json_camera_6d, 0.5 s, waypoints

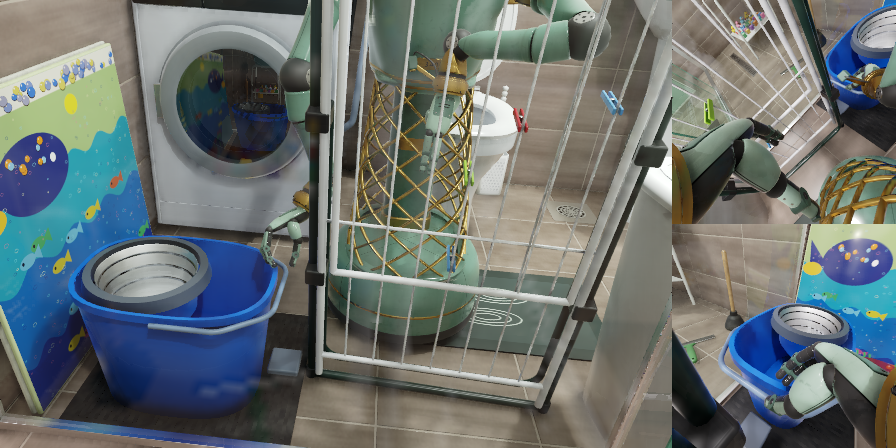R -106 76 1080, 5 99 -12, -100 4 -3, 24, tips 12 21 104, 17 58 105, 3 57 105. L 178 -140 1044, -8 65 76, 18 -74 65, 81, tips 13 10 103, 18 -89 104, 3 -89 105. Camera 895, 5 -88 -48
{"right": {"position": [-0.106, 0.076, 1.080], "rotation": [0.024, -0.123, -0.992, -0.999, 0.043, -0.030], "gripper": 0.024, "thumb": [0.012, 0.021, 0.104], "index": [0.017, 0.058, 0.105], "middle": [0.003, 0.057, 0.105]}, "left": {"position": [0.178, -0.140, 1.044], "rotation": [-0.980, -0.191, 0.058, 0.182, -0.739, 0.649], "gripper": 0.081, "thumb": [0.013, 0.010, 0.103], "index": [0.018, -0.089, 0.104], "middle": [0.003, -0.089, 0.105]}}

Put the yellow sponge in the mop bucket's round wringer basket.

{"right": {"position": [-0.145, 0.018, 1.106], "rotation": [0.028, -0.119, -0.993, -0.999, 0.042, -0.033], "gripper": 0.075, "thumb": [0.012, -0.007, 0.105], "index": [0.018, 0.086, 0.105], "middle": [0.003, 0.086, 0.106]}, "left": {"position": [0.177, -0.140, 1.044], "rotation": [-0.980, -0.193, 0.057, 0.182, -0.735, 0.653], "gripper": 0.081, "thumb": [0.013, 0.010, 0.103], "index": [0.018, -0.089, 0.104], "middle": [0.003, -0.089, 0.105]}}
